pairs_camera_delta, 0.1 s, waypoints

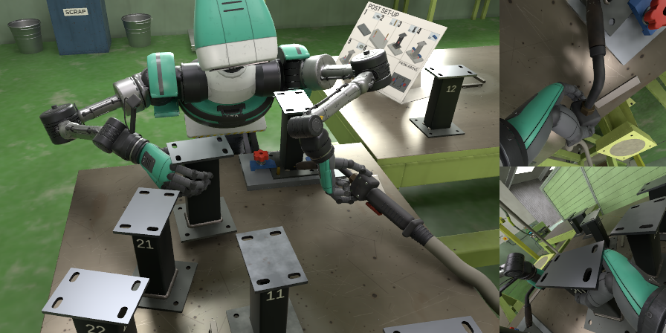R -102 7 988, 89 16 43, 28 54 -79, 44, tips 7 17 124, 19 75 125, 3 76 125, -12 76 121, -28 76 109. L 270 43 1089, 94 29 18, 34 -80 -50, 52, tips 15 -15 124, 24 -83 125, 7 -81 125, -10 -43 56, -22 -41 51. Base. Camera 722, 0 -83 -55

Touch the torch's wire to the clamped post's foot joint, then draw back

R: position x=-1 y=-7 z=-2 rotation rx=-0.3 ry=+0.3 rz=+0.1 grip=-15 thumb thumb_x=+11 thumb_y=+40 thumb_z=-12 index index_x=+1 index_y=-22 index_z=-6 middle middle_x=+1 middle_y=-12 middle_z=-3 ring ring_x=+0 ring_y=-5 ring_z=-1 little little_x=+1 little_y=-3 little_z=+0 | L: position x=+2 y=-2 z=+3 rotation rx=-0.5 ry=+0.9 rz=-1.2 grip=-15 thumb thumb_x=+4 thumb_y=-37 thumb_z=-11 index index_x=-2 index_y=+24 index_z=-4 middle middle_x=-1 middle_y=+21 middle_z=-6 ring ring_x=+0 ring_y=+0 ring_z=+0 little little_x=+1 little_y=+1 little_z=+0 | base forward=+1 left=+0 turn_left=+0.0
